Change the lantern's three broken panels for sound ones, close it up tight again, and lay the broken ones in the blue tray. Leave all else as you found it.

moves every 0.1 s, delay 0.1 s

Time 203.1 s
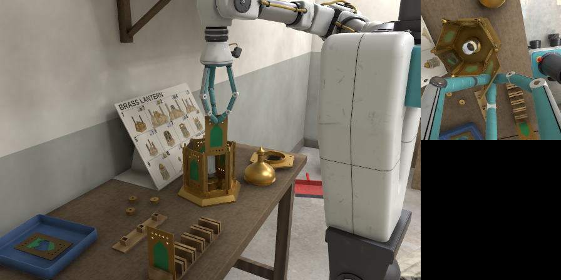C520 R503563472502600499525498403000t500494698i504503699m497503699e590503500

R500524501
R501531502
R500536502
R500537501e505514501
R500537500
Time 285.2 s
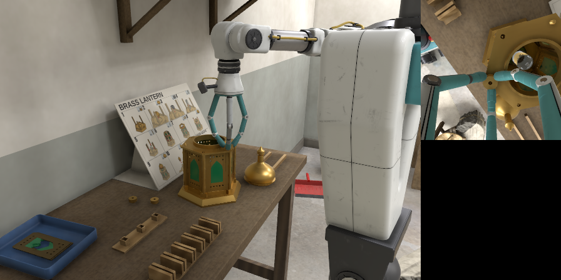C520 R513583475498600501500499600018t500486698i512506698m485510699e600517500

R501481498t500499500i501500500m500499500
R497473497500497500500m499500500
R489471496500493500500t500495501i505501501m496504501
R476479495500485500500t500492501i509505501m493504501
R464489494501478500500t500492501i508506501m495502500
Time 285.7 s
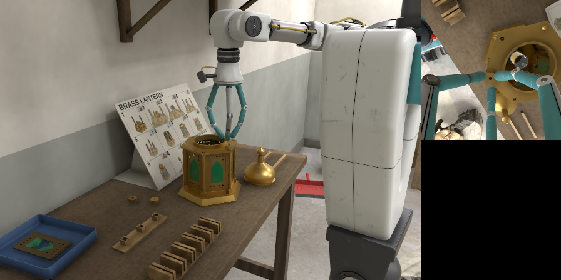C520 R511575474498600501495499600021t500484699i513506698m483511700e599514500

R451498492501470500500
R442503490501465500500
R436506490500461500500
R433509490500460501500
R435514490500458501500
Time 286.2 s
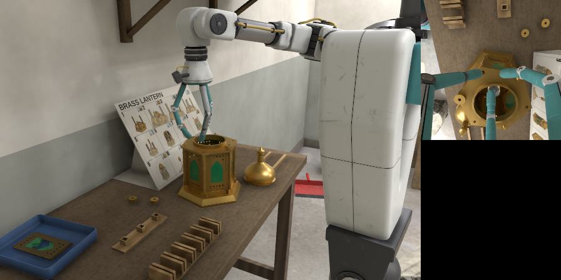C520 R489575472498600500450499587034t500477699i520511699m479512699e577515500

R439523490501457501500
R449536491501456501500e456516488
R459547493501456501500
R469556495501457501500
R475559496500459501500
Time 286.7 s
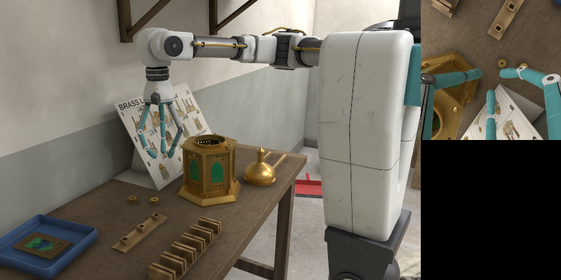C520 R466589469499600499409500541034t500477699i520511699m479512699e554520495

R480559496500461501500
R483554497500465501500
R487544497501472502500e490518493
R491531498501480501500
R495517499501488501500
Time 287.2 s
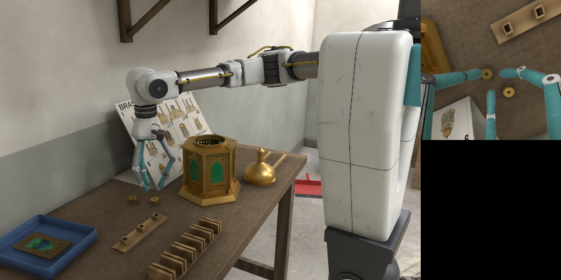C520 R458612469499600498400499490034t500477699i520512699m479512699e546532491

R498507498
hold
hold
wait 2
R502497501
R503496503
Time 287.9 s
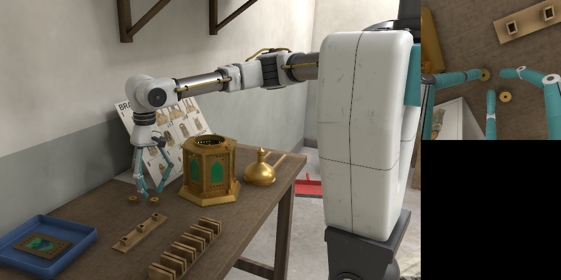C520 R457615469499600498401499483034t500477699i520512699m479512699e545533490

R506497506
R507499507
R506500505
hold
hold
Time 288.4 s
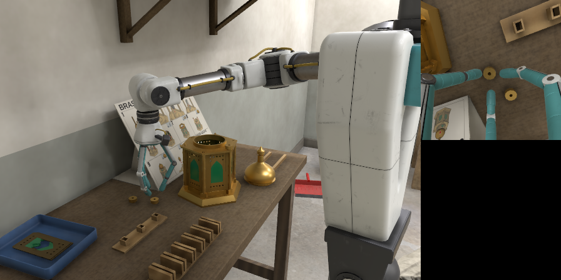C520 R459615472499600498401498483034t500477699i520512699m479512699e547533492

R500499499
hold
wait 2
R500504498
R500510499
R500516499
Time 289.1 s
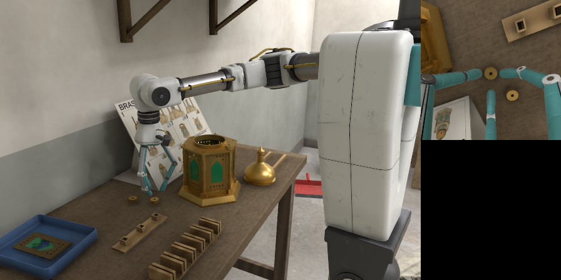C520 R459616472499600498401499483034t500477699i520512699m479512699e548533492

R500519499
R500518499
R500514499
R500508499
hold
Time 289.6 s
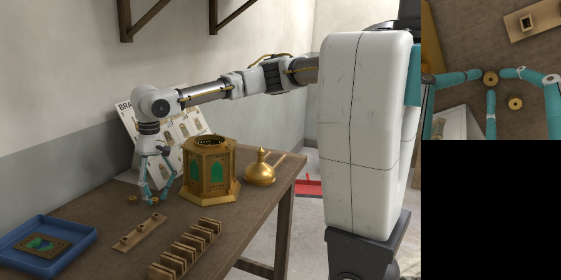C520 R459623472499600498401499483034t500477699i520512699m479512699e547537491

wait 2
Rt500503500i498499500m502498500
Rt500505500i496498500m504497500
hold
Rt500505500i496498500m504498500
Rt500505500i496498500m504498500
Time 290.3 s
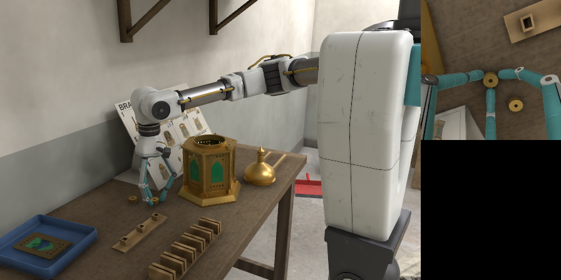C520 R459624472499600498401499483026t500481699i517510699m483510699e547537490

Rt500505500m504498500
Rt500499500i501500500m504498500
Rt500504498i496497498m505497498
Rt500508497i490494496m510494496
Rt500509497m509495496
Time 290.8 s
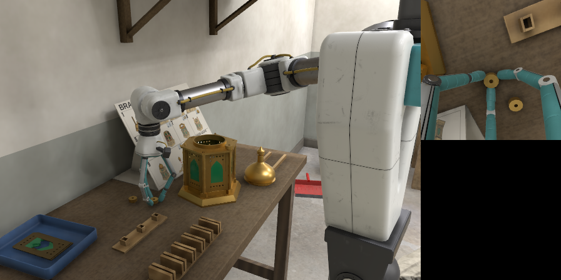C520 R459623472499600498401499483022t500483700i516509699m486508700e547537490

hold
Rm509494497
Rt500507498
R501495498500496500500
R501488498500487500500
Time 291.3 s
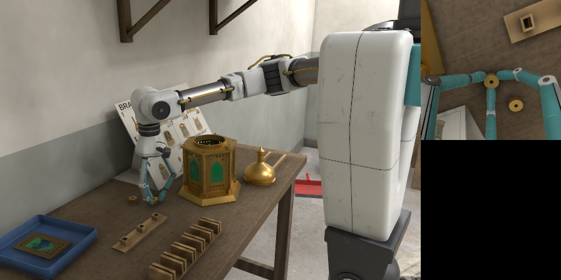C520 R459624472499600498401499483019t500485699i515508699m486508699e547537490

R500478499500475500500
R500467499500461500500e500480504
R500458499500450500500e500474505
R501452499500442500500i490495497m510494496e501471505
R503450500500438500500t500508497i489494496m512493495e503472505
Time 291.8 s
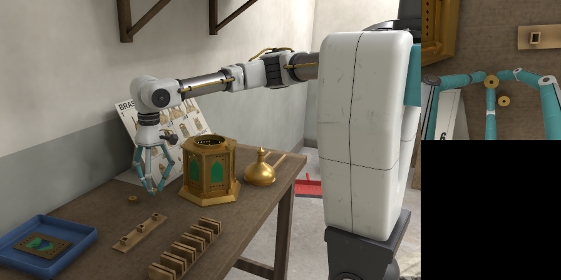C520 R458614472499600498416498446019t500485699i514508699m486508699e548531492

R505449502500436500500t500509497i487493496m513492495e506473505
R510450504500435500500t500510497m514492494e510475506
R514451506500435500500e512476506
R518453508500435499500e518478507
R522455509500435499500i487493495e520480507
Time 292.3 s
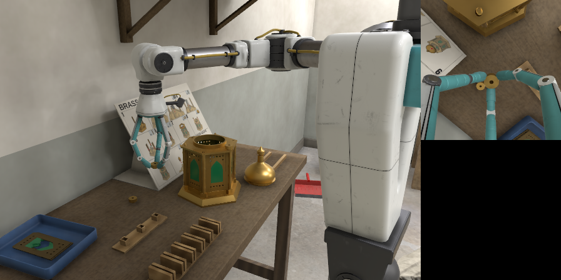C520 R460594473501600498493498400019t500485698i514508699m486508699e551520494

R525458512500435500500e525483508
R530464514500435500500e531487509
R534470516500436500500e534491509
R536477517501438500500e534494508
R532487515501443500500e533500507
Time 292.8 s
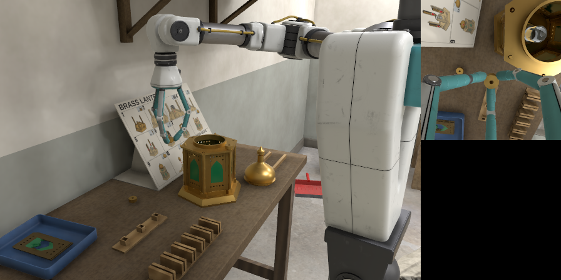C520 R471577478502600500577499436019t500486698i514508699m486508699e562513498

R523500511500448499500e525504505
R514511506500456499500e515509503
R506516502500465499500e506508501
R502514499500476500500
Rt500507498i489495496m512492496
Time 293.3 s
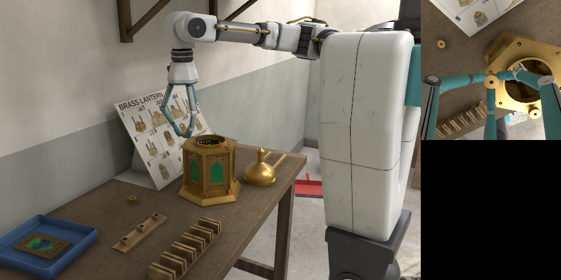C520 R481578482502600501600498503019t500486698i514508699m486508699e571514500

Rt500506499i491496497m510493497
hold
Rm510494496
hold
R500499499501499500500
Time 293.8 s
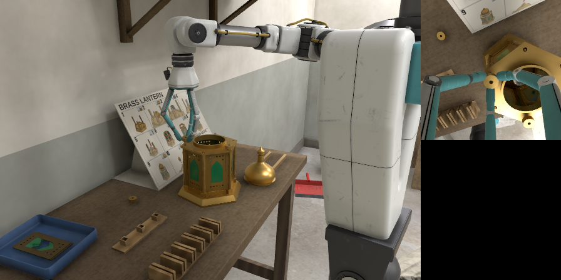C520 R481580482501600501599499514019t500485699i514509699m485508699e571515500

R499501500501496500500
R498503500501493500500
R498503500500494500500
R499503499
R500503499
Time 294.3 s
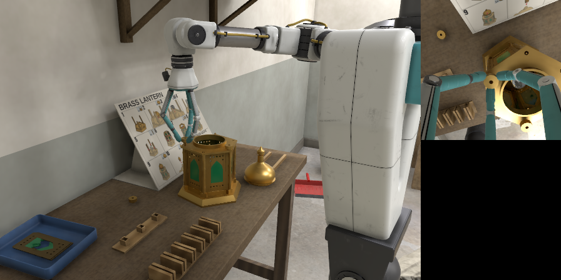C520 R480581483501600502598499520019t500485699i514509699m485508699e571515500

R500503498
hold
Rt500507498i491495497m511495496
Rt500508497i489494496m513494496
Rt500509497i488493496m514493495
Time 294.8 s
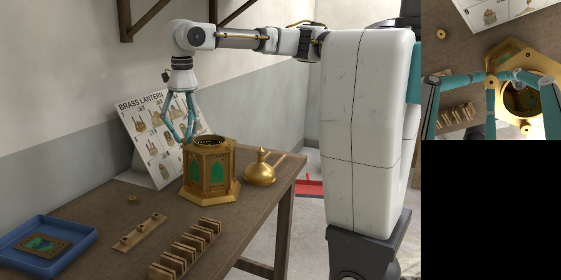C520 R480582483501600502598499521019t500485699i514509699m485508699e571516500

Rt500509497i487493495m515492495
hold
R500501499500513500500t500510497i486492495m516491495
R501502499500537500500m516491494
R501502499500559500500i485492495
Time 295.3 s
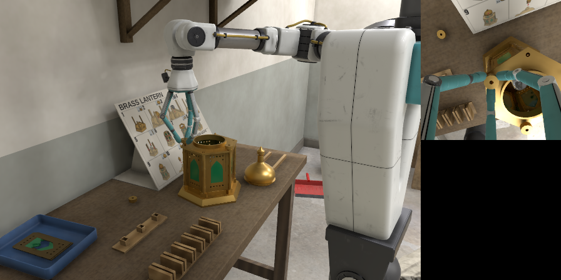C520 R480582483501600502598499518018t500486699i514508699m486509699e571516500

R502502500500571500500i485493495e504500501
R502501499500575500500
R503501499500577499500
R502501498500577499500e502499500
R502501498500577500500i484494495m514490495
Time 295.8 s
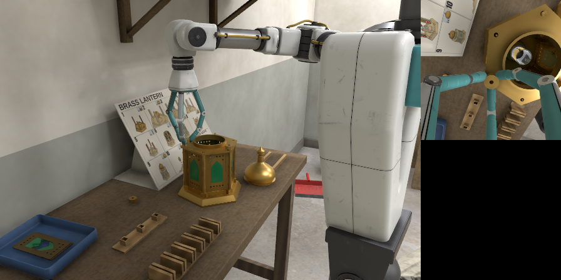C520 R480582484502600500572499430018t500486699i514507699m486509698e572516500

R502501498500577500500
R502502498500577500500e505500501
R501502498500577500500
R501501497500577500500
R500501496500577500500e501499500
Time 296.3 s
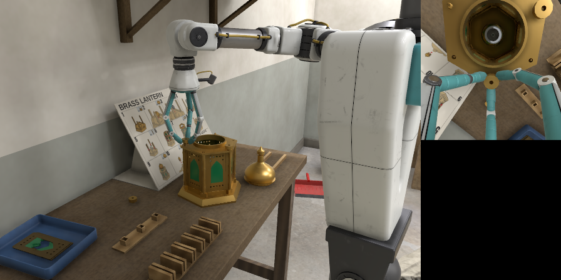C520 R481582485501600498469499405018t500486699i514508699m486508699e572515500

R500502496499577500500e501499500
R500502497499577500500i484495495e500500500
R500502497499577500500
R500501498500577500500e500500500
R500499498500577500500i485492494m516489494
